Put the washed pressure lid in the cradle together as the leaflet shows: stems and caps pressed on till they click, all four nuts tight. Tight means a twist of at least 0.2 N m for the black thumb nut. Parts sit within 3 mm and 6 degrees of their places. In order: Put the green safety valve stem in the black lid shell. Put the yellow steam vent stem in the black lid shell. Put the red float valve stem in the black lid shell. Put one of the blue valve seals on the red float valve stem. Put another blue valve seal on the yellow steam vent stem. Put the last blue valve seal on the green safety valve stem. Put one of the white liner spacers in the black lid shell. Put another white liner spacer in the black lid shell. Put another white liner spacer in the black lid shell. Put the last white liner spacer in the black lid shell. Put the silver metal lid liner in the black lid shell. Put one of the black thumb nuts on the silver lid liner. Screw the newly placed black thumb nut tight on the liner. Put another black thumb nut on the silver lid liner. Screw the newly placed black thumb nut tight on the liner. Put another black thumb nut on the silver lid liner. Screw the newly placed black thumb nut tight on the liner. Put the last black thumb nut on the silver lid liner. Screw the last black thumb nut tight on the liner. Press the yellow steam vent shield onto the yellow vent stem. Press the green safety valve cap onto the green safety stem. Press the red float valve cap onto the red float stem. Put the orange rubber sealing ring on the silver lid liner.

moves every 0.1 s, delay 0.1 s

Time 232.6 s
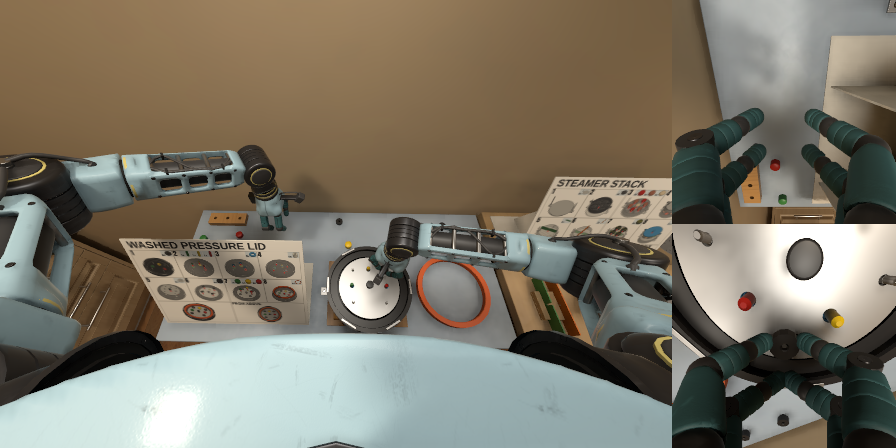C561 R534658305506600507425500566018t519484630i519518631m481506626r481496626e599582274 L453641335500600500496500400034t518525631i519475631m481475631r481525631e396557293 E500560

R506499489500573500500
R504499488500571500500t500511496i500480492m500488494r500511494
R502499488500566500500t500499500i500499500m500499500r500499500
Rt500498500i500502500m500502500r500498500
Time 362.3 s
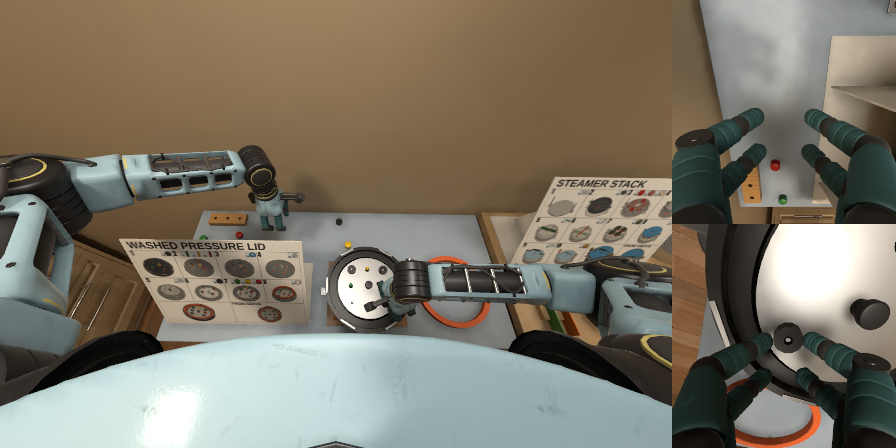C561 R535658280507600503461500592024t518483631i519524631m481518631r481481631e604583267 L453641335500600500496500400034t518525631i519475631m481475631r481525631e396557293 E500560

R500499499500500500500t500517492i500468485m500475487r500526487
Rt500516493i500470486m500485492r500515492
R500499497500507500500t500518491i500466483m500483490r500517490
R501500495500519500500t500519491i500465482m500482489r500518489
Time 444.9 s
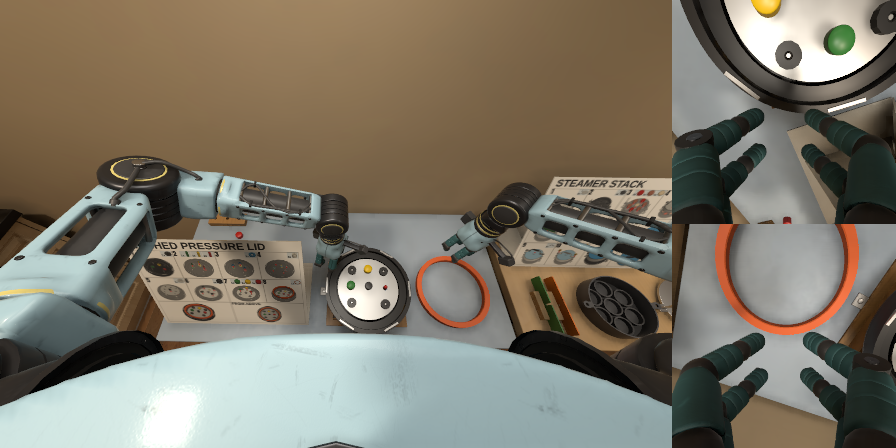C561 R580642310500600500409500459032t518476631i519524631m481523631r481477631e620554252 L491649312498600500466499406034t518525631i519475631m481475631r481525631e422567302 E500560

L444507538501465505500
L438507529501463505500e470497491
L435506523500462505500
L434506518500461506500
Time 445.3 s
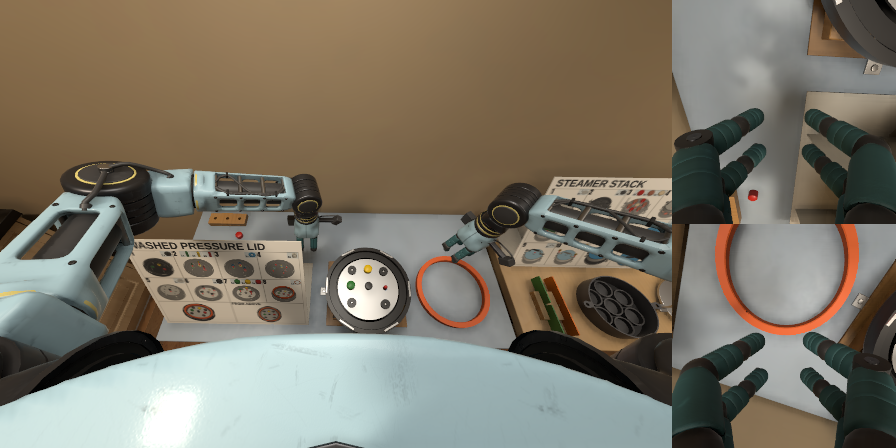C561 R580642310500600500409500459032t518476631i519524631m481523631r481477631e620554252 L471652325492600499508499400034t518525631i519475631m481475631r481525631e412566299 E500560

L435507514499460506500
L435507510498460506500
L434507508497461505500e475498485
L434506507497463504500e478496487
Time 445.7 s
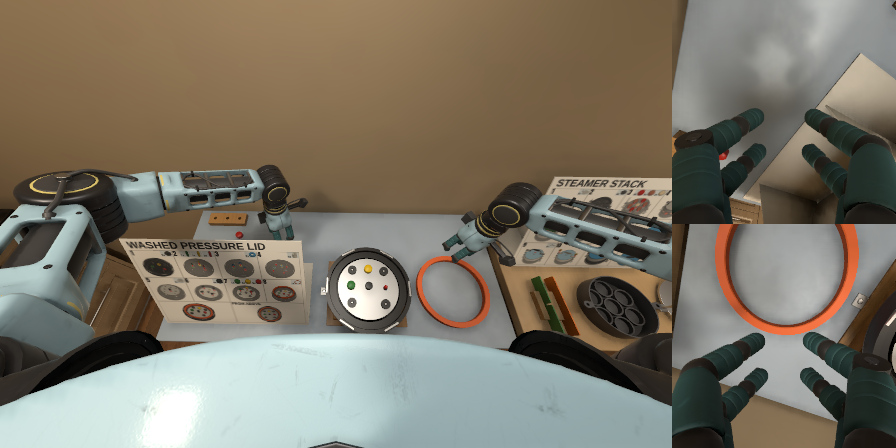C561 R580641310500600500409500459032t518476631i519524631m481523631r481477631e620554252 L452654330488599493548500412034t518525631i519475631m481475631r481525631e402566294 E500560

L434506508497465504500e481498487
L434507509497467504500
L434508510497470503500
L438510511497476502500
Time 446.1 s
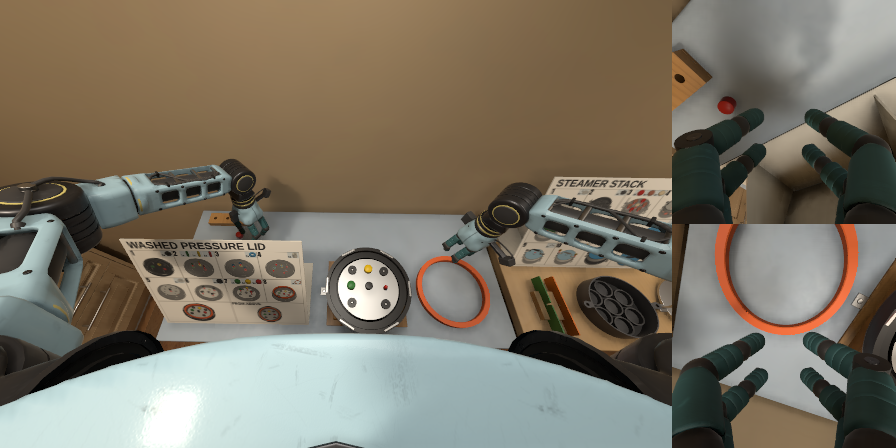C561 R580641310500600500409500459032t518476631i519524631m481523631r481477631e620554252 L429656334489598483581499441034t518525631i519475631m481475631r481525631e394565289 E500560

L446512510498483502500
L461515507499490501500
L475515503
L488511501
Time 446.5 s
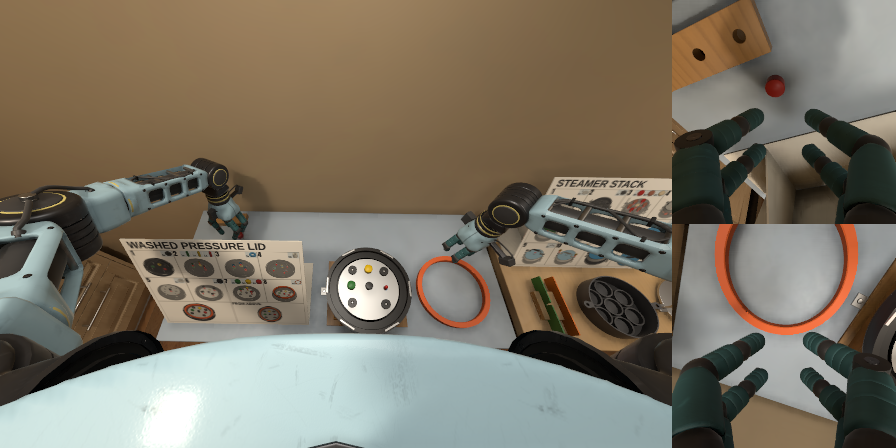C561 R580641310500600500409500459032t518476631i519524631m481523631r481477631e620554252 L409661338492597477593499463034t518525631i519475631m481475631r481525631e393568287 E500560

L495505499
hold
hold
hold
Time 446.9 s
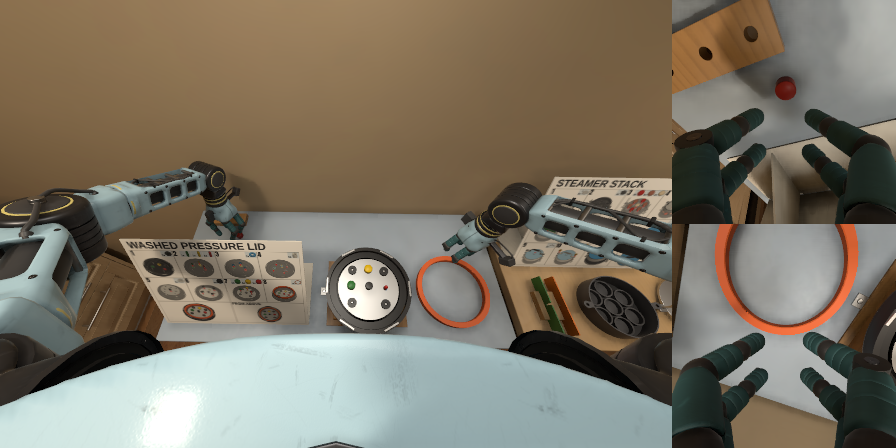C561 R580641310500600500409500459032t518476631i519524631m481523631r481477631e620554252 L407663338492597477593500463034t518525631i519475631m481475631r481525631e394570287 E500560

hold
hold
L501499499
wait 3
L500508499500501500500
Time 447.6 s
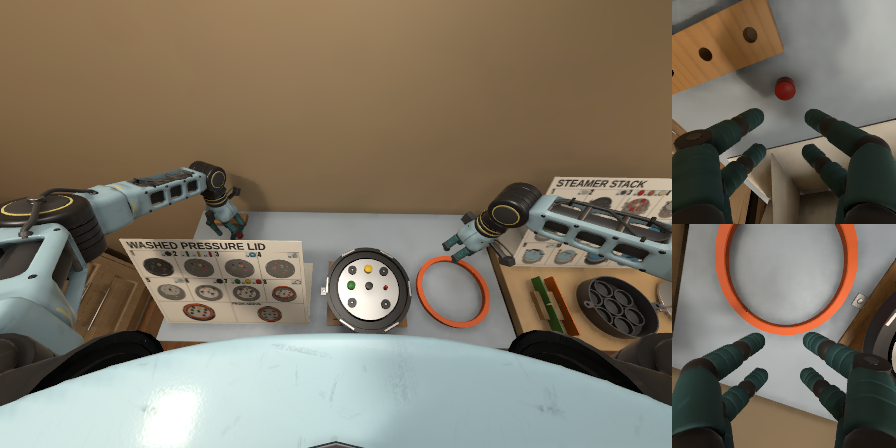C561 R580641310500600500409500459032t518476631i519524631m481523631r481477631e620554252 L407663338491597478593500463034t518525631i519475631m481475631r481525631e394569287 E500560

L500517499
L501524499501502500500
L501526498
L501523498
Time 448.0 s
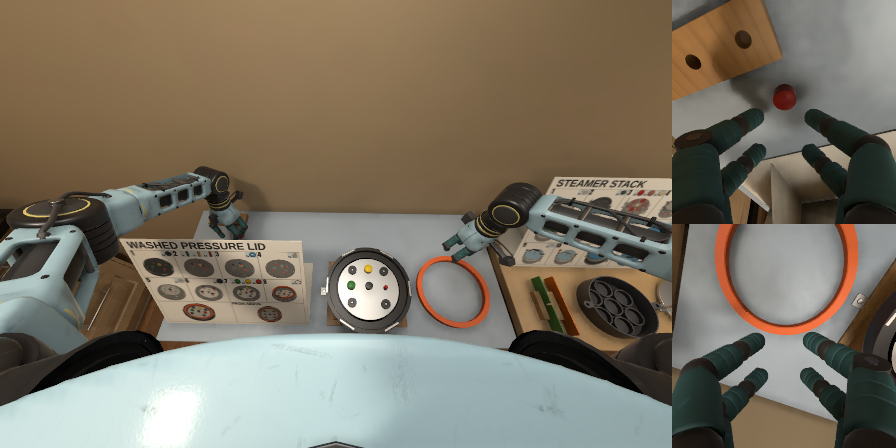C561 R580641310500600500409500459032t518476631i519524631m481523631r481477631e620554252 L407669338491597478592500462034t518525631i519475631m481475631r481525631e397572288 E500560

L500517498t500494500i500505500m500505500r500495500
L500509498500499500500t500490500i500510500r500490500
L500504498500498500500t500495500i500504500m500505500r500496500
Lt500495500i500504500m500505500r500495500
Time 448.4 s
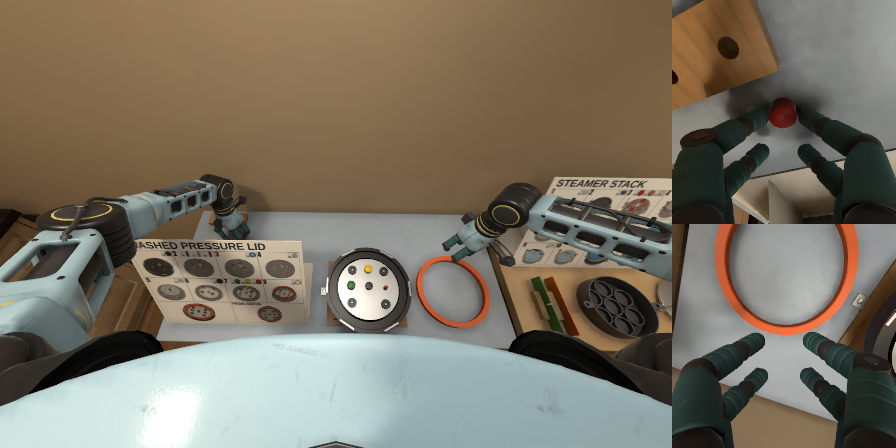C561 R580641310500600500409500459032t518476631i519524631m481523631r481477631e620554252 L407675338491597478592500462025t518520631i519479631m481478631r481521631e400576288 E500560

Lt500501500i500499500m500505500r500496500
Lt500498499i500503499m500502499r500498499
Lt500494498i500510497m500507497r500493497
L499498499t500490497i500515495m500512495r500488495
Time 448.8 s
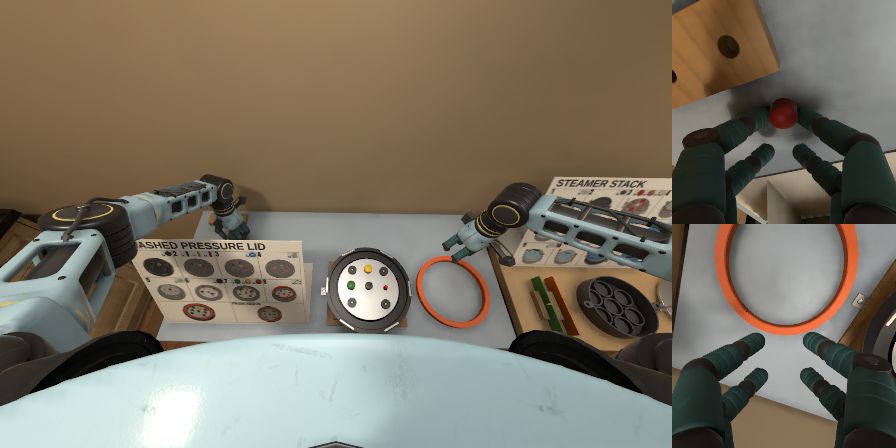C561 R580641310500600500409500459032t518476631i519524631m481523631r481477631e620554252 L407675338492597478593500463021t518518631i519481631m481484630r481516630e400577289 E500560

L500496499t500489496i500516494m500513495r500487495
L500492499t500489496i500517494e497492502
L500487498
L500481498
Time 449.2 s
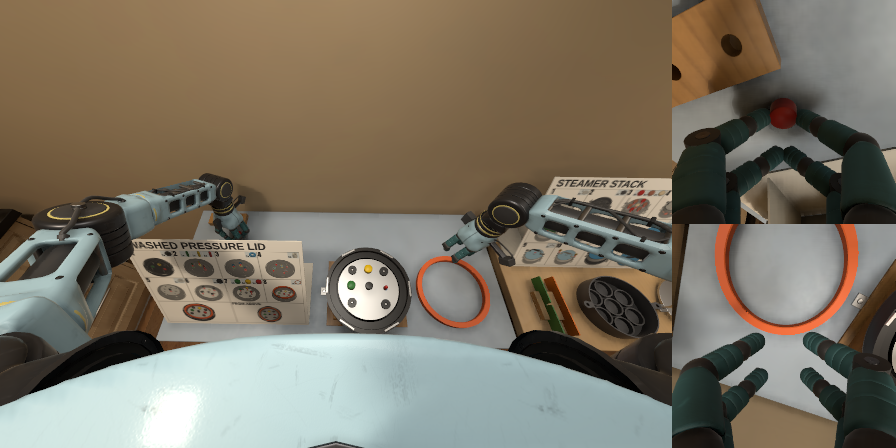C561 R580641310500600500409500459032t518476631i519524631m481523631r481477631e620554252 L407673338492597478593500463018t518516630i519482631m481493627r481506627e400576288 E500560

L502476498
L511476497
L522478497
L540483496
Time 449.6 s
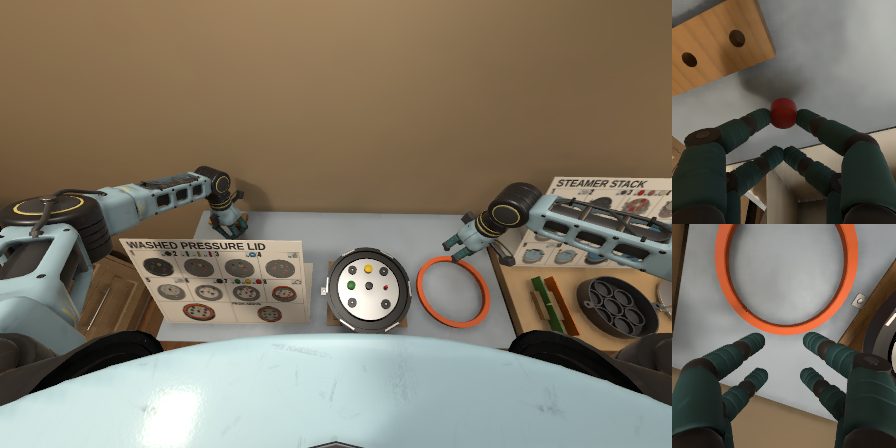C561 R580641310500600500409500459032t518476631i519524631m481523631r481477631e620554252 L410666337491597478593500463018t518516630i519482631m481493627r481506627e395571288 E500560

L556486496
L567489495
L572491494e527501518
L575492493e532502519
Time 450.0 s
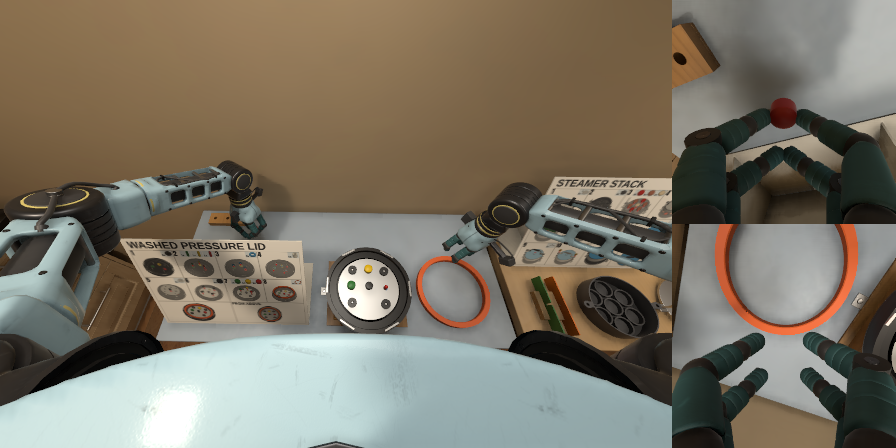C561 R580641310500600500409500459032t518476631i519524631m481523631r481477631e620554252 L429661336491597478593500463018t518516630i519482631m481493627r481506627e398569290 E500560

L576492492e536502519
L577492492
L576492492
L576491493
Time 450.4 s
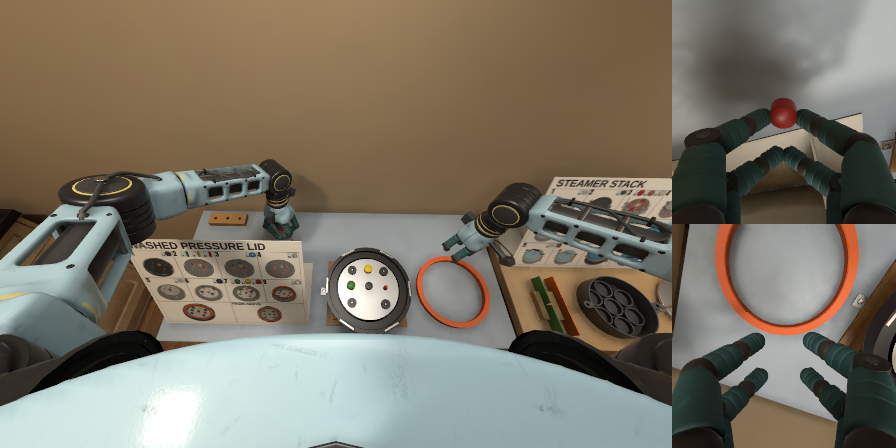C561 R580642310500600500409500459032t518476631i519524631m481523631r481477631e620554252 L455659333491597478593500463018t518516630i519482631m481493627r481506627e410570297 E500560

L575491492
L575491493e557503509
L575491492
L576491492
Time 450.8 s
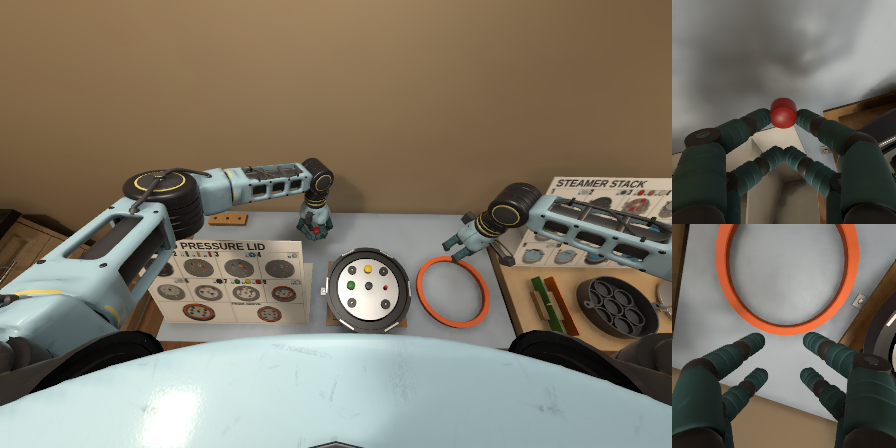C561 R580641310500600500409500459032t518476631i519524631m481523631r481477631e620554252 L482656331491597477593500463018t518516630i519482631m481493627r481506627e427573301 E500560

L576492490
L574492484
L570491475
L560491461e545497486
